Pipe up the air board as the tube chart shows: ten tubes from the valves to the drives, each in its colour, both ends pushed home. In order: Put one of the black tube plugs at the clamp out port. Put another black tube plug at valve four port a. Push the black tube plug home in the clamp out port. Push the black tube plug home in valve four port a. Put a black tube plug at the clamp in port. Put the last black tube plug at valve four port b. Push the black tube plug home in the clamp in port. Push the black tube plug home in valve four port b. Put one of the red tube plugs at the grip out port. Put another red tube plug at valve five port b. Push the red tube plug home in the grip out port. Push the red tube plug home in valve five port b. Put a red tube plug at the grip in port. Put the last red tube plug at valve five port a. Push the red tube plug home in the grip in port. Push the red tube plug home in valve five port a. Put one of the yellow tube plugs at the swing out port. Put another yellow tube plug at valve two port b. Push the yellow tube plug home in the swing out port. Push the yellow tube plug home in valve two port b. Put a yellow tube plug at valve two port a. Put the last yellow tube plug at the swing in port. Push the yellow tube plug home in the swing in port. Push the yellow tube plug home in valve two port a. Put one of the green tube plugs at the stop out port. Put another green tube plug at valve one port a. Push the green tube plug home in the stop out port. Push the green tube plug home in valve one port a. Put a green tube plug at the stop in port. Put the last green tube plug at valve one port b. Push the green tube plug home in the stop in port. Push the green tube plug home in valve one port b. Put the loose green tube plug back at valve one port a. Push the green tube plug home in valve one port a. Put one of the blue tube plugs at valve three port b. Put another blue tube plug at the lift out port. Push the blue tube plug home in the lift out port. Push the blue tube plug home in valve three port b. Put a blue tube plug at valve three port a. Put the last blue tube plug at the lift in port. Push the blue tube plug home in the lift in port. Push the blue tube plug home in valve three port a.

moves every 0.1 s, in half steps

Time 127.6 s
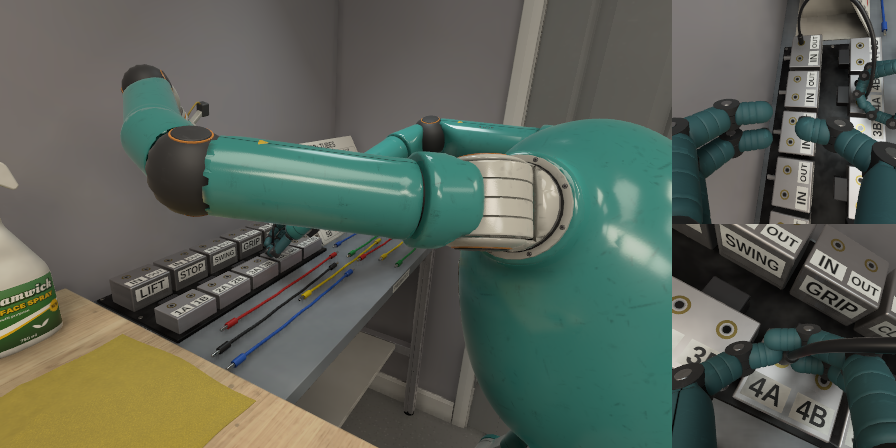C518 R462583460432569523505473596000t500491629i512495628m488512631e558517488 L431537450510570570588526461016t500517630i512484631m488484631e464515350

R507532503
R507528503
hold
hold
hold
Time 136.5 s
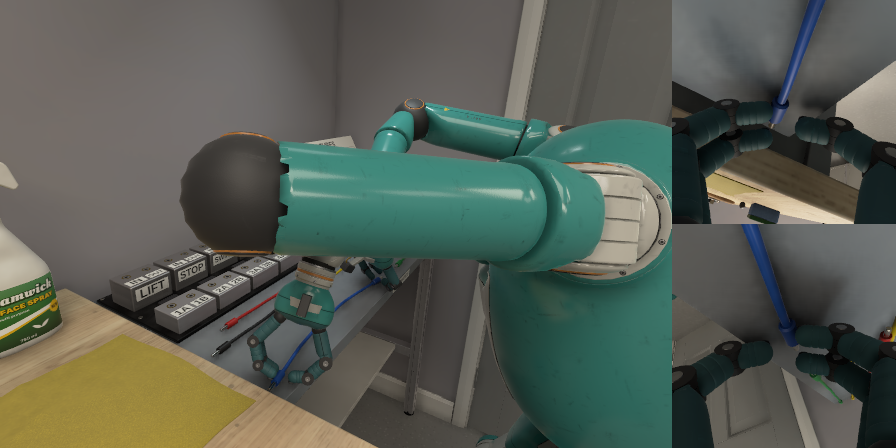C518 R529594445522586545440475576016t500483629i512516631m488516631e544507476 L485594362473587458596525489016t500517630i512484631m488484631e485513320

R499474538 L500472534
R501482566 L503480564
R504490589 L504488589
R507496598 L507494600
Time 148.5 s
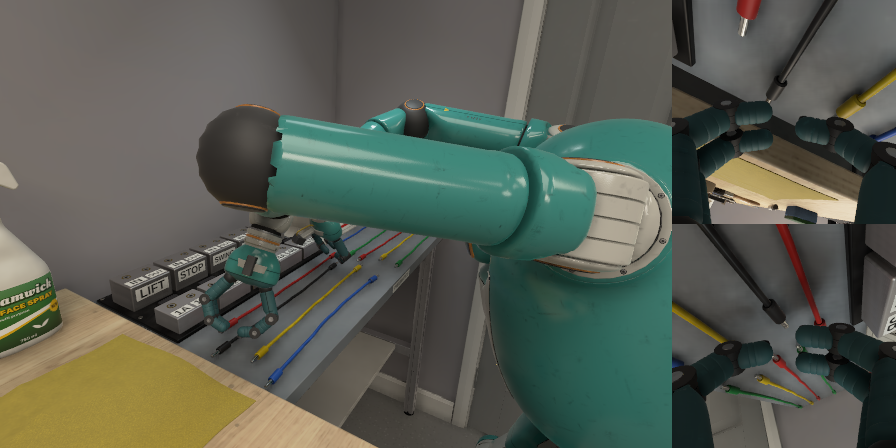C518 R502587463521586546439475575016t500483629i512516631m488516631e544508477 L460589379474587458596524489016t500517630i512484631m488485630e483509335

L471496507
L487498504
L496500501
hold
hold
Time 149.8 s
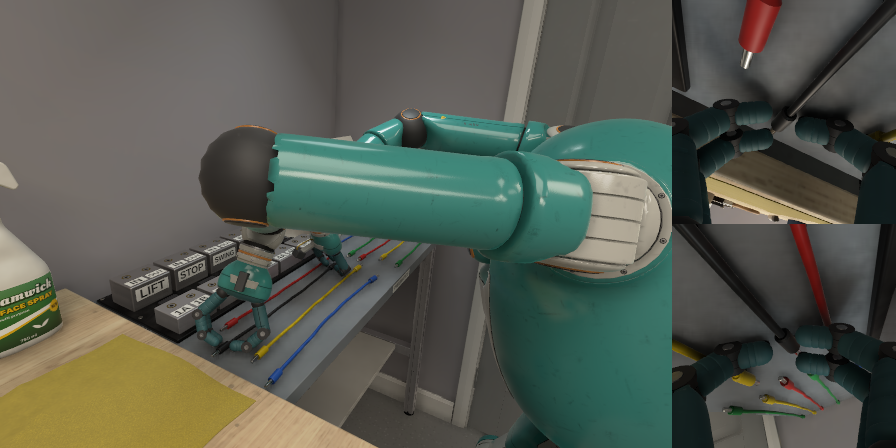C518 R502595462521586546438475575016t500483629i512516631m488516631e543513476 L458596379474587458596525490016t500517629i512484631m488485630e483514337

hold
Lt500501500
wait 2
Rt500499501 L502500499
L501500498
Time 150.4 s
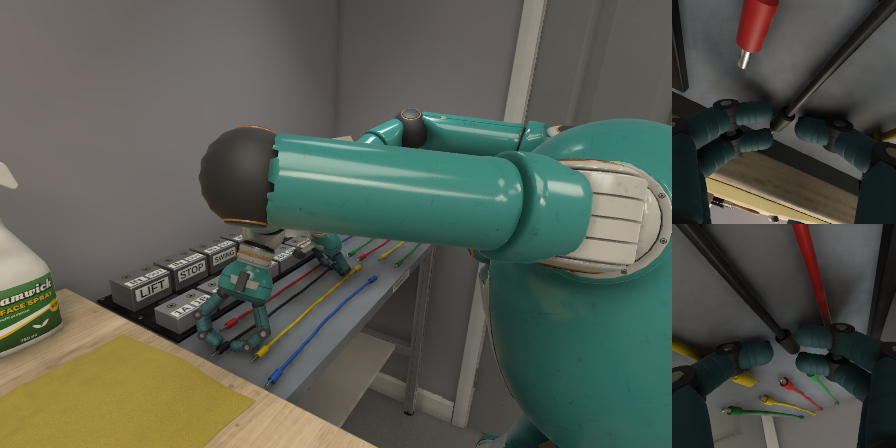C518 R502595462521587546438476574016t500483629i512516631m488516631e543513476 L458596379474587458596524490015t500517629i512484631m488485630e482514337

R500506500 L501502498t500502501
L500506500
L500506500
R498506501
Rt500504501i500495500m500495500 Lt500496501i500505500m500505501
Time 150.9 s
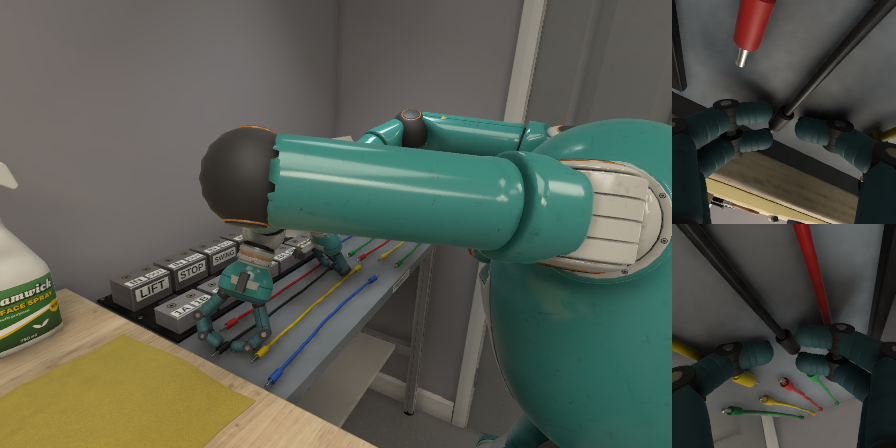C518 R502595462521587546438476574015t500484629i512516631m488516631e543513476 L458596379474587458597524490015t500517629i512484631m488485630e483514337

hold
Rt500505500i500495500m500498500 Lt500496501i500505500m500500501
Rt500504500i500494500m500501500 Lt500496500i500505500m500499500
Rt500504500i500494500 Lt500496500i500505500
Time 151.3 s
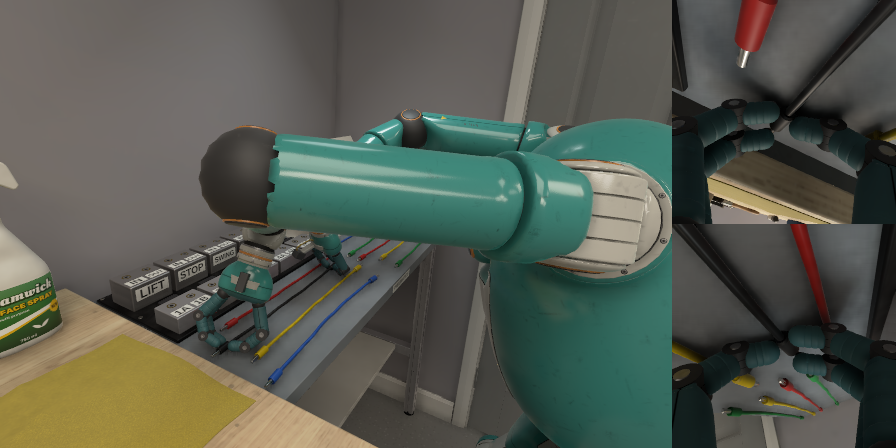C518 R502595462521586546438476574007t500488630i512511632m488514630e543513476 L458596379473587458596525490008t500512630i512489631m488485630e482514337

Rt500501498i500497498m500498499 Lt500501500i500501499m500501500
Rt500502497i500496497m500496499 Lt500499498i500504498m500504499
Rt500503497i500495497m500495499 Lt500498497
Rt500504498 Lt500498498
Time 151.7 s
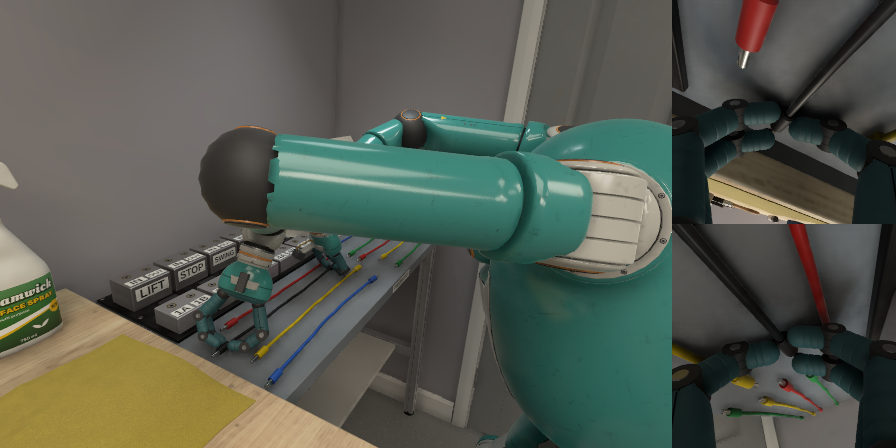C518 R502596462521586546438475574007t500488629i512511631m488513630e543513476 L458596379473587458596525490008t500512629i512489631m488486630e482514337

Ri500495497
Rt500505497i500494497m500495499 Lt500497498
Li500504498m500504499
Rt500506496i500493497
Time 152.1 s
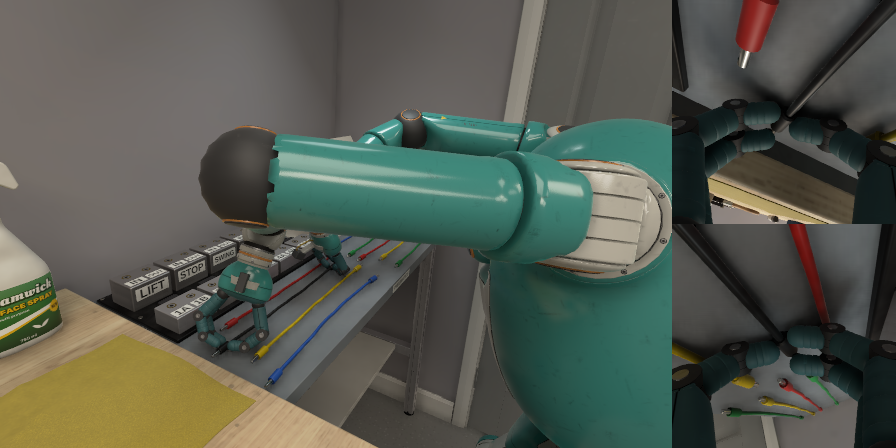C518 R502596462521586546438475574005t500488629i512511631m488511629e543513476 L458596379473587458596525490007t500512629i512489631m488486630e483514337

Lt500495498i500505498
Rt500508495i500492496
Lt500494497i500506498m500505499
R502502499t500509494i500490495m500499500 L502502499
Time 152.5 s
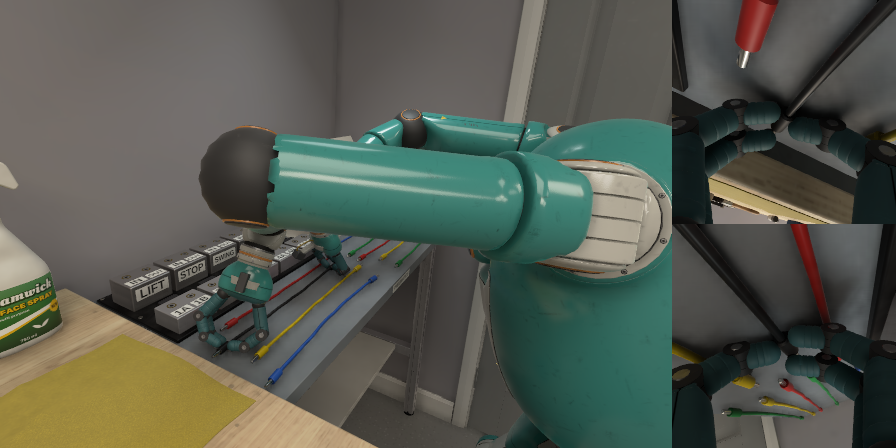C518 R502596462521586546438475574004t500489629i512511631m488508628e543513476 L458596379473587458596525490007t500512629i512489631m488487630e483514337

R500498500 L502498499t500494496i500507496m500505498
R500488500t500510494i500488494m500498500 L504490501
R502478501 L506478505t500492495i500508495m500505498e502482499
R513470500t500510493i500487493 L515468508t500491495i500509495m500502500e503476503
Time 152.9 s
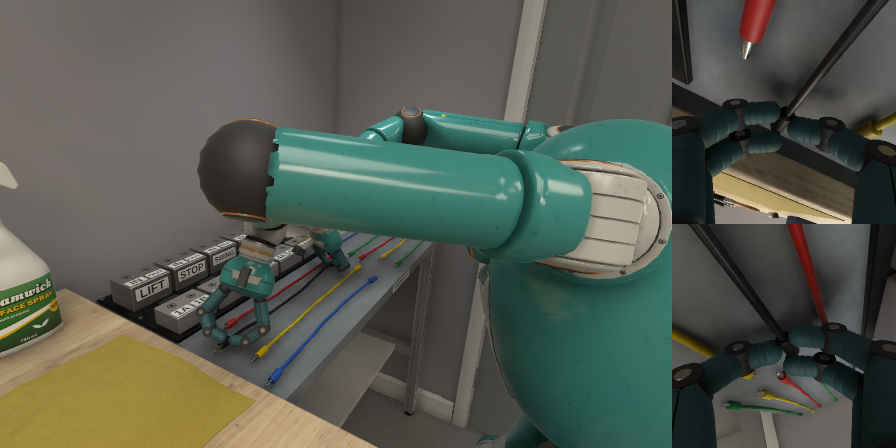C518 R502593462521586546438475574002t500490629i512512631m488506628e543512476 L459594379473587458596525490004t500511629i512489631m488491628e483512337

R524468503498500501500t500511493i500485492m500499501 L529464512502498499500i500510495m500501501
R540466509496500501500t500512492e526456536 L547464517503498497500t500491494i500512494
R557468514494500502500i500484491m500499500 L563466521503500497500t500490494i500513493m500501501
R568468519494502502500 L575468526505500496500
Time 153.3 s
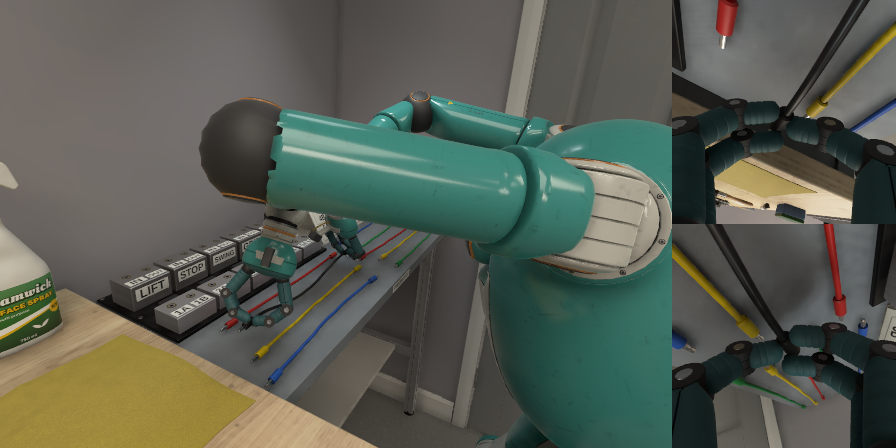C518 R512585464519588544438476575001t500491630i512512632m488505628e548503483 L470585384475588460597524491002t500510630i512489632m488493628e483508337

R578470522492502502500t500513491i500482490m500498500 L580470528505500496500t500489493i500514492m500502501
R582474521492500502500t500514490i500482489 L583472527505500496500t500488492i500516491m500502500
R582472521492500502500i500481488m500498500 L584472529505500496500
R575474519494500502500t500515489i500480488 L577474527505500494500e504480528
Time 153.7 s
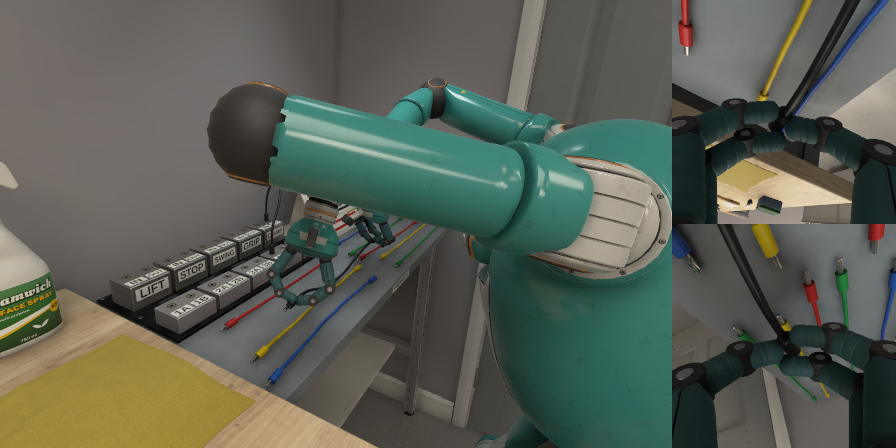C518 R530579469516591539439478576000t500491630i512512632m488503628e560496497 L488579390477590464597522492001t500509630i512488632m488495628e484504341

R562480519494500500500t500515488i500479487 L565478522505498494500
R546484513496500499500 L549482519505498496500t500488491i500517489m500500501
R532490509t500514489m500501502 L535490512
R518494505498500501500t500511491i500482489m500504504 L519494507
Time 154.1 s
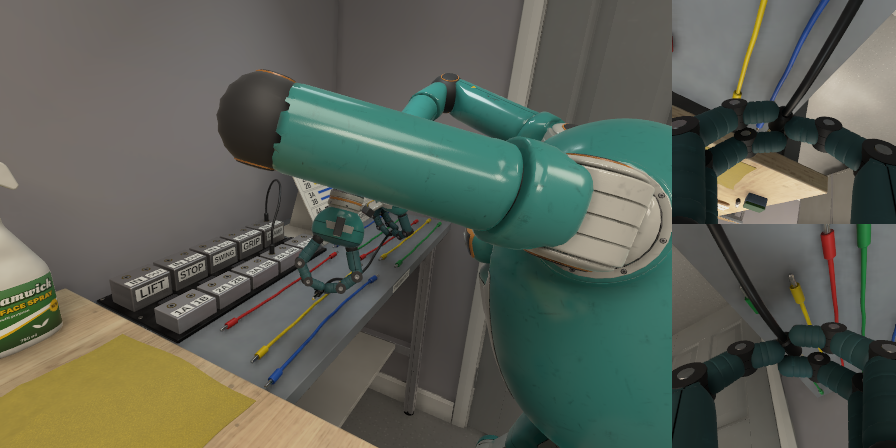C518 R539576471516592537438480576000t500492630i512512632m488503627e569492504 L498576394478592466598520493001t500509630i512488632m488495628e485501346

R509498502 L507498502m500499502
hold
Rt500512491
hold
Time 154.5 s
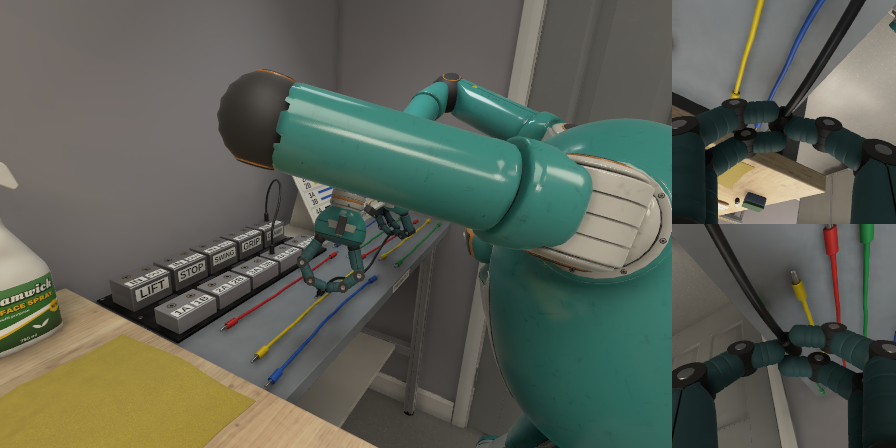C518 R539576471515592536439480576000t500492630i512512632m488503628e570492505 L498576394479592466598520493001t500509630i512488632m488495628e485501347

B502500495
Ri500481488m500505504 B509501482
R498500501 B518502464
Li500518488m500498503 B526502449
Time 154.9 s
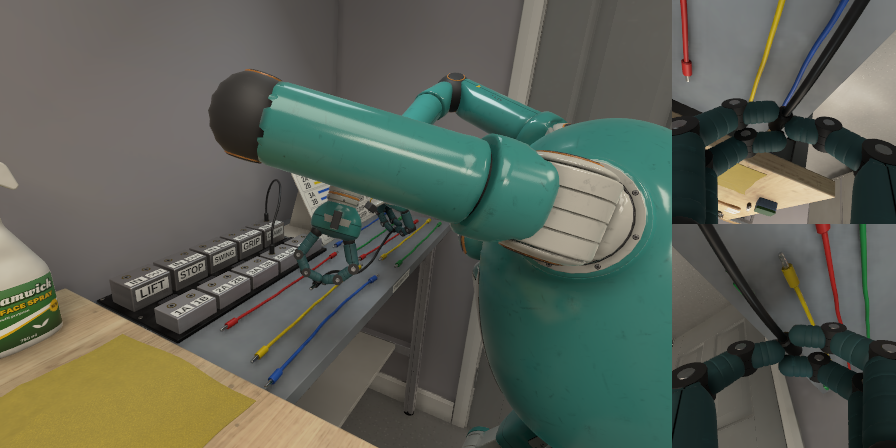C518 R541575476517592536443480579000t500492630i512512632m488503628e573492508 L496575400477592467597520488001t500509630i512488632m488495628e479501354

B531502440
B531502440
B527502447
Rt500512490i500481487m500505505 B520502460
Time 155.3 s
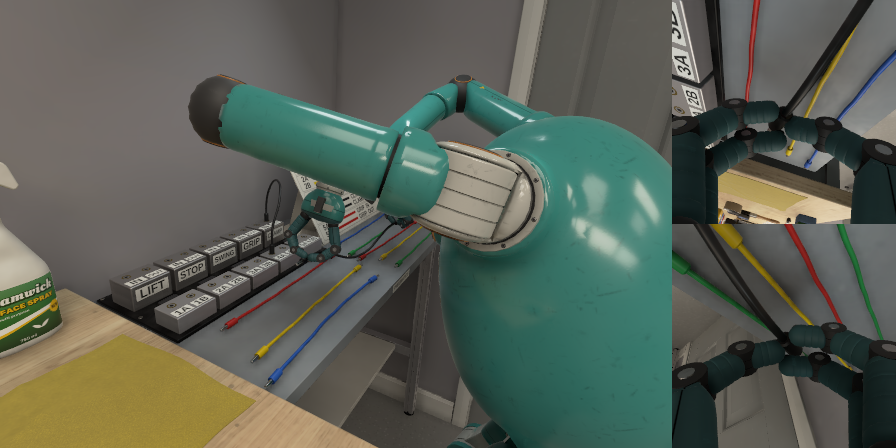C518 R546576493524592531459480589000t500492630i512512632m488503628e583492517 L487576427471592472593520470001t500509630i512488632m488495629e464501382

B510501479
hold
hold
Li500518487m500497503
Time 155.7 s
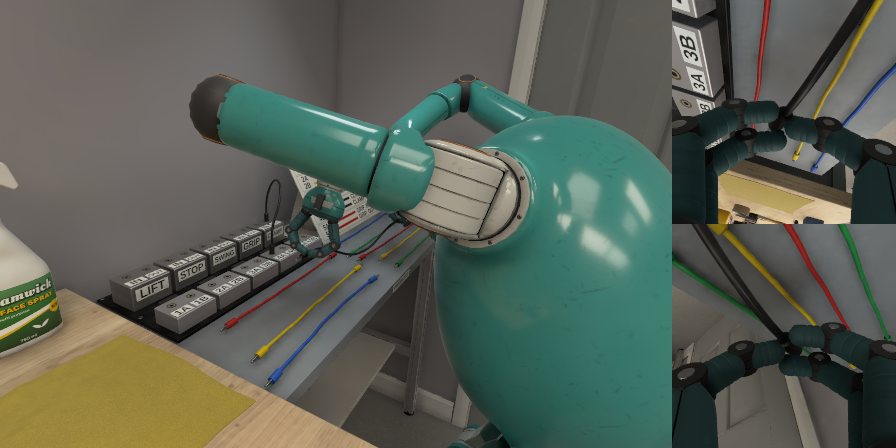C518 R547575494524592531461480590000t500492630i512512632m488503628e585492519 L487576430471592473593520468001t500509630i512488632m488495629e462501388

hold
Ri500480486m500506505
hold
hold
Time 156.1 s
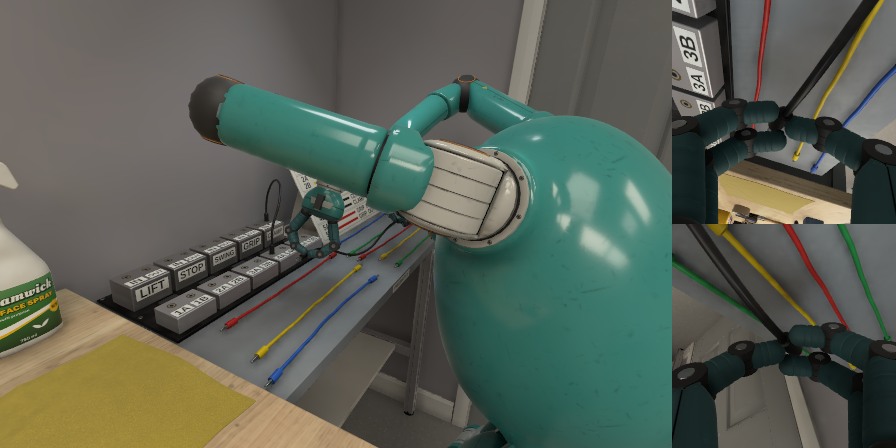C518 R547576494525592531460480590000t500492629i512512632m488503628e585492518 L487576430471592473593520468001t500509630i512488632m488495629e462501388

Li500519487m500496504
hold
hold
Rm500507506
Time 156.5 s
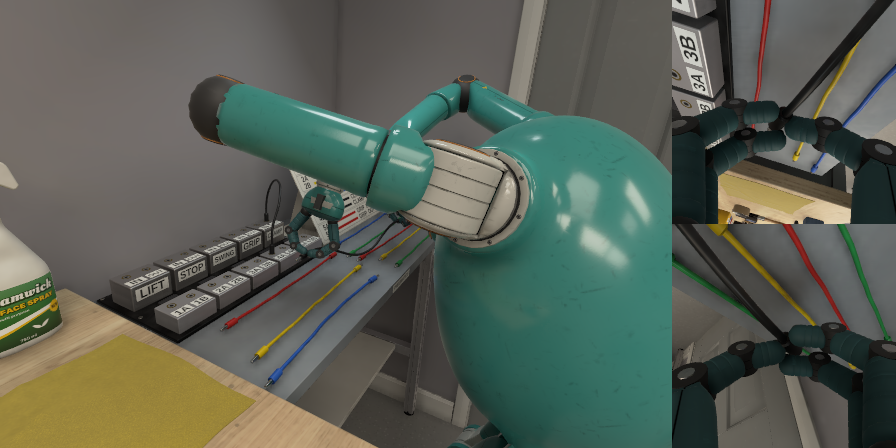C518 R547576494525592531460480590000t500492629i512512632m488503629e585492519 L487576430471592473593520468001t500509630i512489632m488495629e462501388

hold
hold
R497500499498500501500 L497492502503498498500
R493498497496502505500 L493480507508498495500
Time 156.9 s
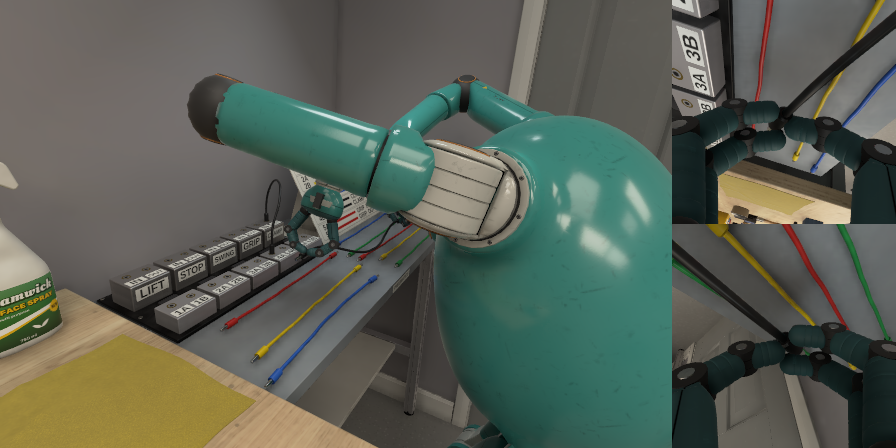C518 R546576494524592530461481590000t500492629i512512632m488504630e585492519 L486574431472592474593520469000t500509630i512489632m488494630e461501387

R486496492493504511500 L484462512520494490500i500519486
R479494489491506515500 L477442519529490487500
R473494486487506520500 L468422525538488481500t500488490i500520485
R466492483484508524500 L462408530546486476500t500488491i500519486
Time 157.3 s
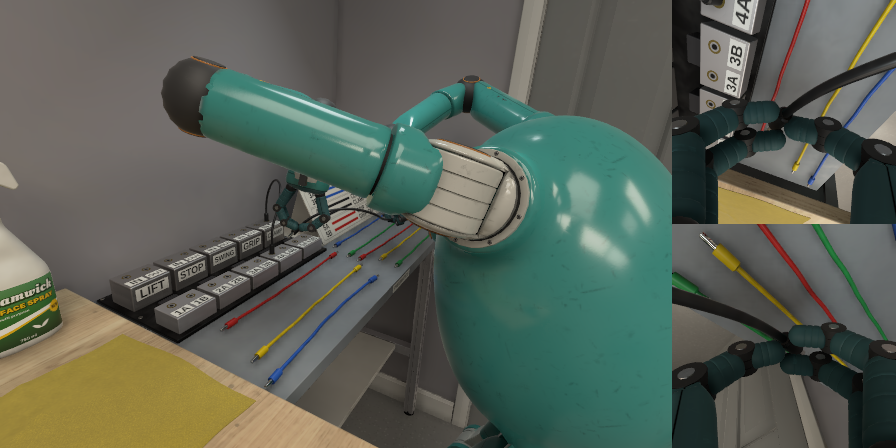C518 R541574492513597522467483593000t500492630i512512632m488504630e589492520 L481561436484599495597515480000t500509630i512489632m488494630e459497374

R463492483482510528500 L459402533551484476500m500496504
R462492481482510528500 L459402533551484476500e504486408
R462492481482508528500 L455412537551486476500t500487489i500520484m500497503e507494425
R461492482482508528500 L449424543551486476500t500488491i500519485m500496504e504508439
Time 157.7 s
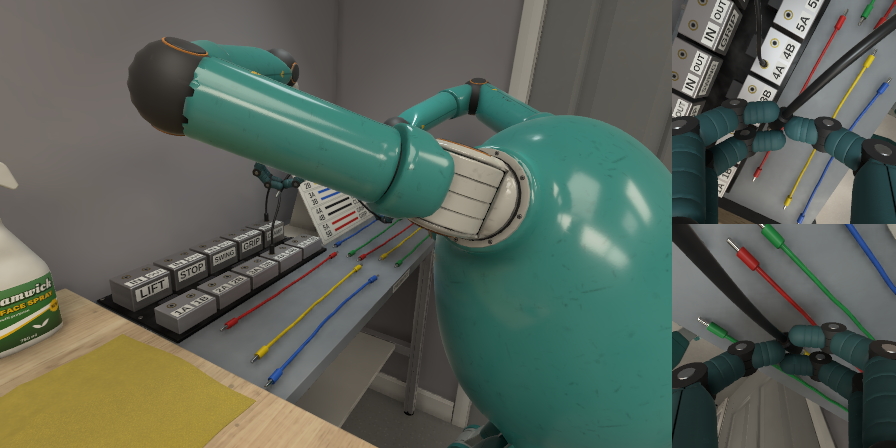C518 R533573488496599510476489596000t500492630i512512632m488504630e594494522 L473543443499596528600503493000t500509630i512489632m488494630e460494354

R463494483482510528500 L440446551550484474500t500488490i500520484e502516454
R462492481482508528500 L430464562551484473500t500486489i500521483m500498503
R462492481482508528500 L425480568552484474500t500485487i500522482m500499502
R462494481480508529500e519514507 L421492573551484476500t500484487i500523482m500500502
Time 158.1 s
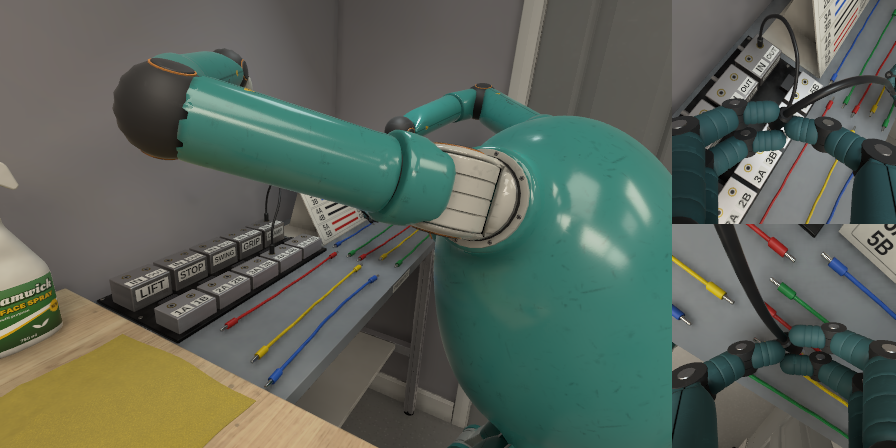C518 R524571483474596497485499599000t500492630i512512632m488504630e598497525 L457533458511575565598482504000t500509630i512489632m488495630e460500347

R463494483480508529500t500513489i500480485m500504504e518512506 L425504568547486478500
R465494482482510528500t500514487i500479483m500503503 L437516558541488482500m500498503
R464494480482510528500t500516486i500478482m500502503 L454534543529490487500
R464496480482508528500i500477482 L470552528520492490500
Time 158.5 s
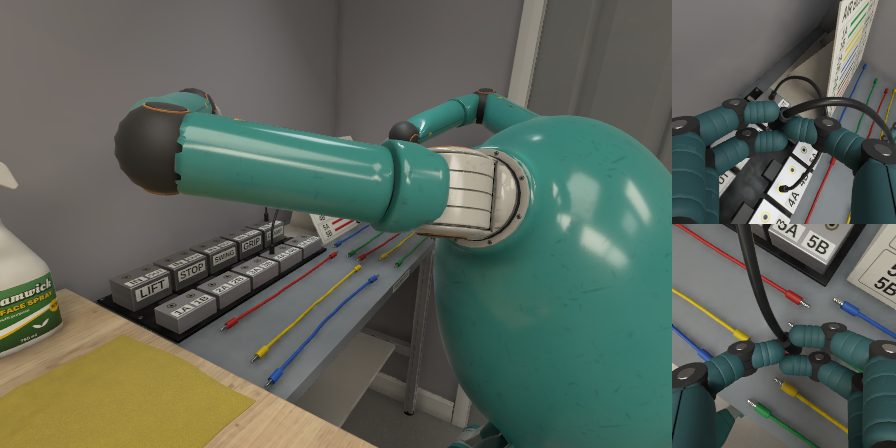C518 R515569479454588487491510599000t500492630i512512632m488503629e601500526 L445538470513554583595469505000t500509630i512489632m488496629e457510350

R462496481482508528500 L485564514511496495500
R462494481480510529500 L496574505
R464494480480510529500 L501578502502500499500
R463494478482508528500 L500580500t500486488i500521483m500495504
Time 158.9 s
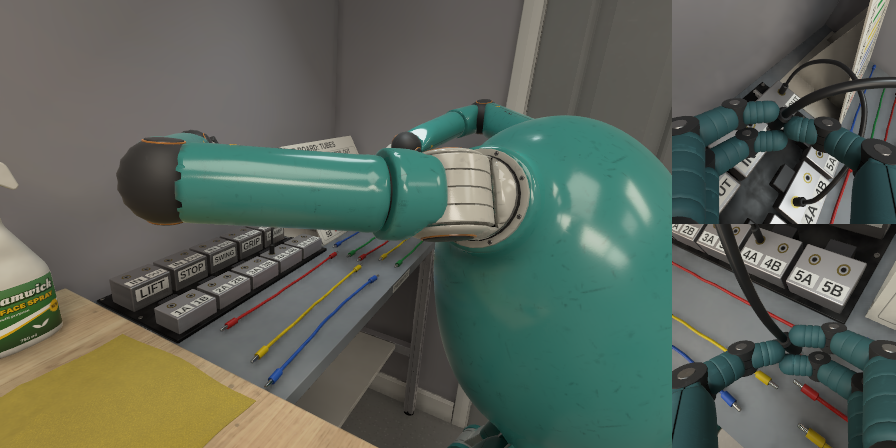C518 R506568475436574480495522597000t500492630i512512632m488503629e603507528 L444553471513551585594468505000t500509630i512488632m488495629e456518350

R463494478482508528500t500514488i500479483m500505505e496544505 L500574504t500489491i500519485m500494504e497528507
R461494479482508528500t500515487i500478482m500504504e497554507 L502568511
R467494481484508527500t500514488i500479483m500506505e496562505 L505554523
R472494485484508524500t500512490i500480485 L507542538i500520484
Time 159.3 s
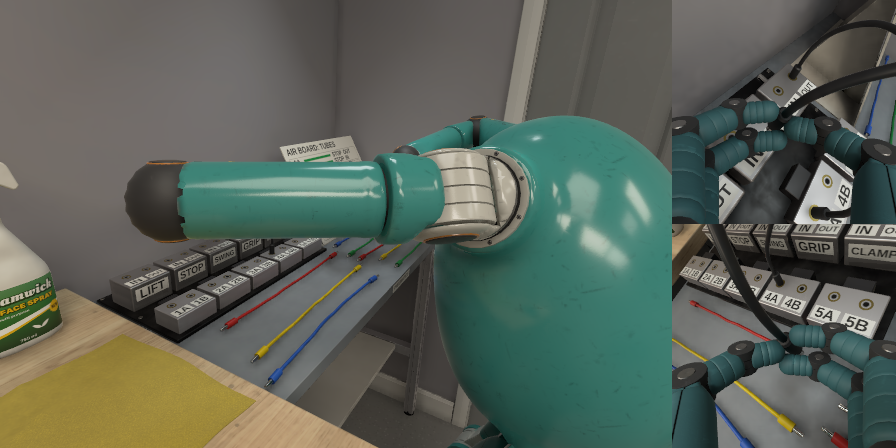C518 R499566471423560476495532595000t500492630i512512632m488503629e601518529 L444566474513551585594468505000t500509630i512488632m488495629e456525353

R476496489488506519500m500507505 L508526551
R483498492493504511500 L510512562
R491500496495502508500 L510508562
L509506556
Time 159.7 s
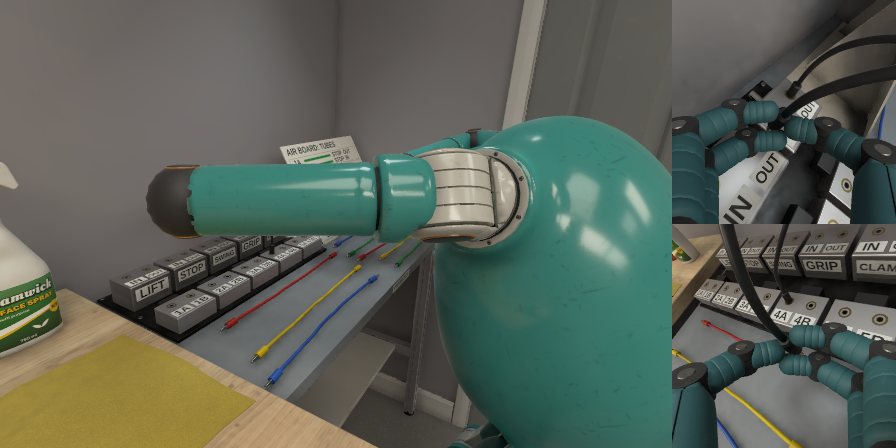C518 R495566469417550475495537593000t500492630i512512632m488503629e601527529 L446570488513551585594467505000t500509630i512488632m488495629e455528365

R500500500 L506504541
L505502527
L502502515
L500500504500498500500
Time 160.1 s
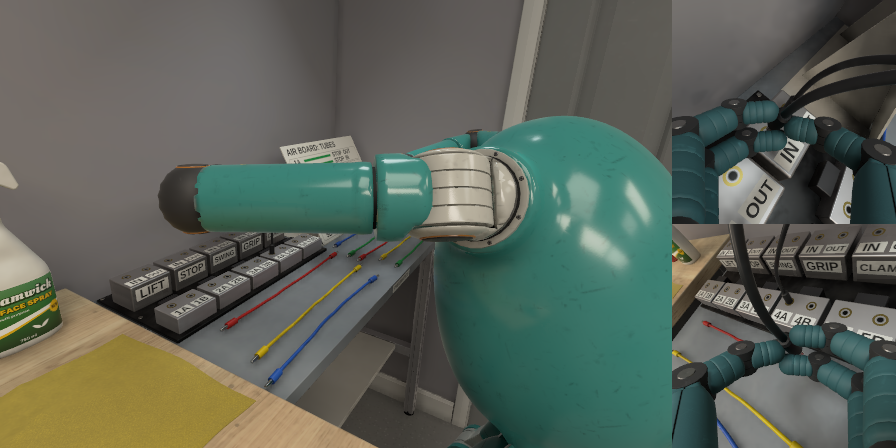C518 R495566469417550475495537593000t500492630i512512632m488503629e601527529 L447571493513551585594468505000t500509630i512488632m488495629e456529371

hold
hold
hold
hold
L503502505493500500500
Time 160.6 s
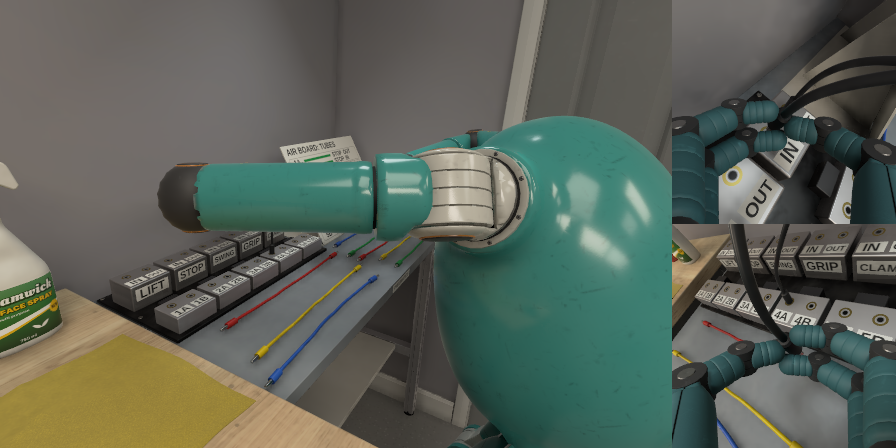C518 R495566469417550475495537593000t500492630i512512632m488503629e601527529 L447570493512552585594468506000t500509630i512488632m488495629e455529371

L504502510487500498500
L505502511485500498500
L504502510485500498500
L501500506490500499500
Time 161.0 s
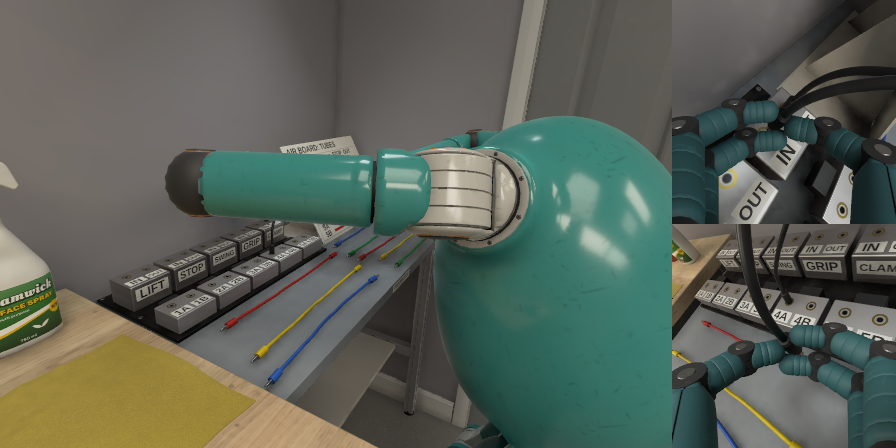C518 R495566469417550475495537593000t500492630i512512632m488503629e601527529 L448571495513560579594467509000t500509630i512488632m488495629e456525376

L501502502496500500500
hold
hold
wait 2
L500504500
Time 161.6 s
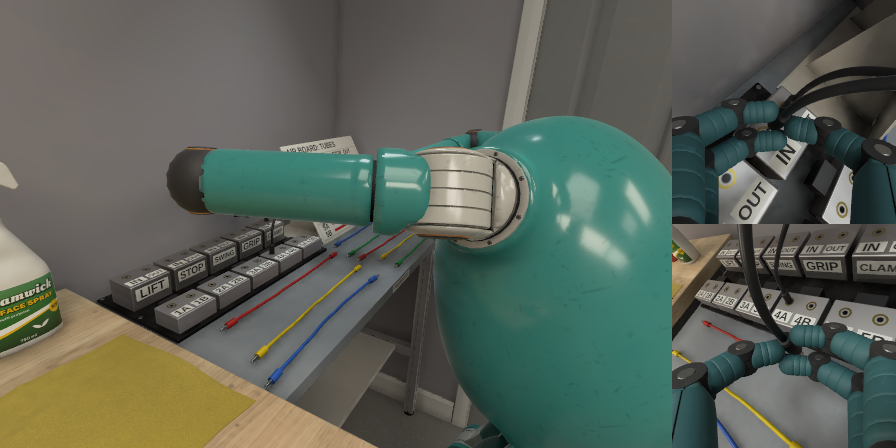C518 R495566469417550475495537593000t500492630i512512632m488503629e601527529 L448571495513561578594467510000t500509630i512488632m488495629e456524377

L500512500499500498500
L501520502
L501522502
L501518502
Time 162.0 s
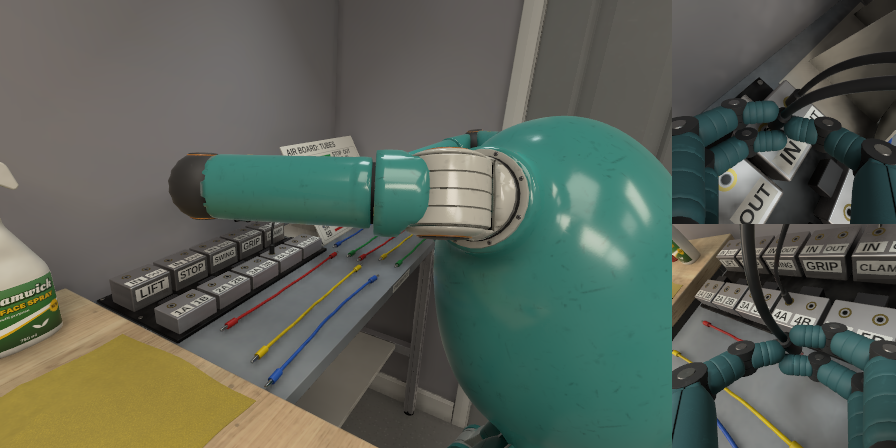C518 R495566469417550475495537593000t500492630i512512632m488503629e601527529 L448575495514561578594467510000t500509630i512488632m488495629e456526378

L500514500
L500512500
L500512500
L500512500
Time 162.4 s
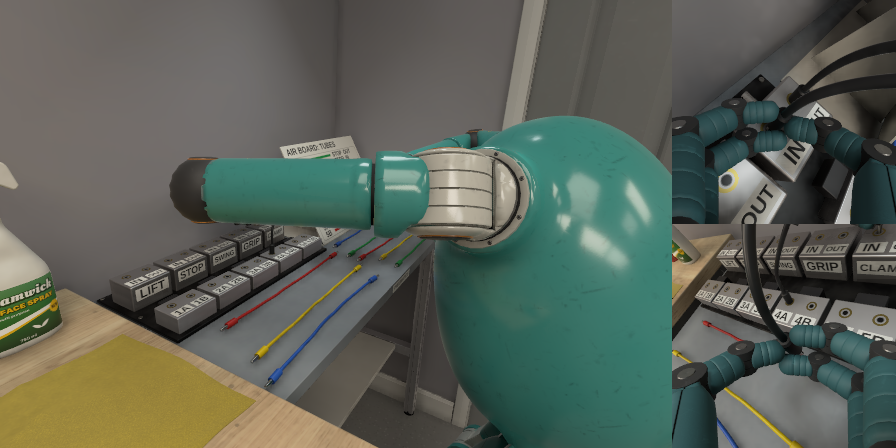C518 R495566469417550475495537593000t500492630i512512632m488503629e601527529 L448577495514561578594467510000t500509630i512488632m488495629e456528378

L500516500t500487490i500522482m500495505
L500514500t500488490i500521483m500494505
Lt500486489i500522482m500495505
L500512500t500485488i500523481m500497504
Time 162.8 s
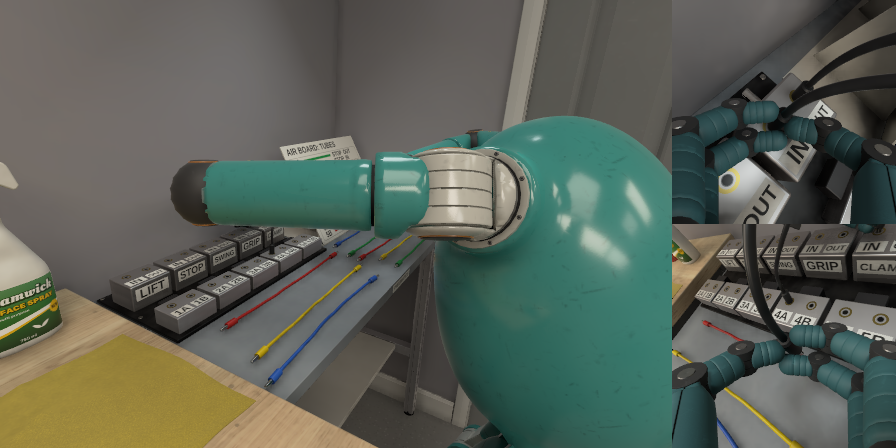C518 R495566469417550475495537593000t500492630i512512632m488503629e601527529 L448579495514561578594467510000t500509630i512488632m488495629e457529378

Lt500484487i500524480
Li500523481
hold
Lt500488490i500518488m500498503
L500504500t500496497i500507496m500499501
Lt500501500i500499500m500499500
L500502500498502501500t500502500i500498500m500498500
